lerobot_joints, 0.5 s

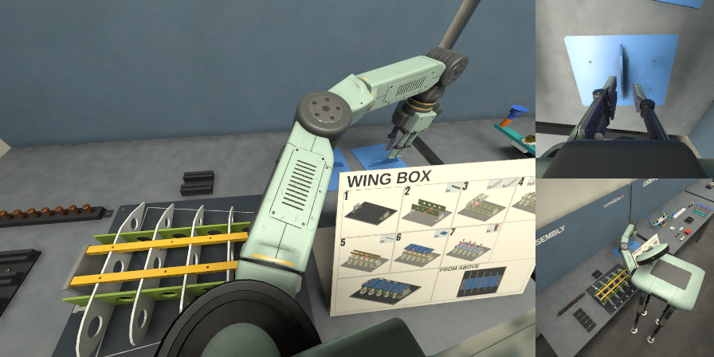R joints 30 105 97 52 73 94 12, 592 -555 53, 0 1 -100, 100 -7 0, 26. Torso joints 604. Base. Head -17 49. Camera 231 -23 481, 63 -20 -75, -30 -96 0
{"j1.pos": 30.4, "j2.pos": 105.4, "j3.pos": 97.2, "j4.pos": 51.8, "j5.pos": 73.3, "j6.pos": 94.3, "j7.pos": 12.1, "grip.pos": 21, "t1.pos": 604.1, "forward.pos": 0.0, "left.pos": 0.0, "turn_left.pos": 0.0, "pan.pos": -17.2, "tilt.pos": 48.6}

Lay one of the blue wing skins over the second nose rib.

{"j1.pos": 28.3, "j2.pos": 106.0, "j3.pos": 96.9, "j4.pos": 55.9, "j5.pos": 73.0, "j6.pos": 93.6, "j7.pos": 8.8, "grip.pos": 21, "t1.pos": 604.1, "forward.pos": -0.1, "left.pos": 0.2, "turn_left.pos": 0.0, "pan.pos": -17.2, "tilt.pos": 48.6}
